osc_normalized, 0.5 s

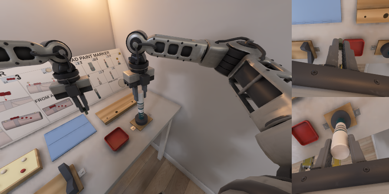R 446 -122 173, 0 0 -100, 30 -96 0, 31. L 473 108 153, -13 -3 -99, 20 -98 0, 9. Base. Head -20 38. Camera 121 -30 432, 74 -27 -62, -34 -94 0

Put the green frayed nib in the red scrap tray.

[-0.010, 0.001, -0.131, 0.000, 0.000, 0.000, 0.63, 0.000, 0.000, 0.000, 0.000, 0.000, 0.000, 1.00, 0.000, 0.000, 0.000, 0.000, 0.000]
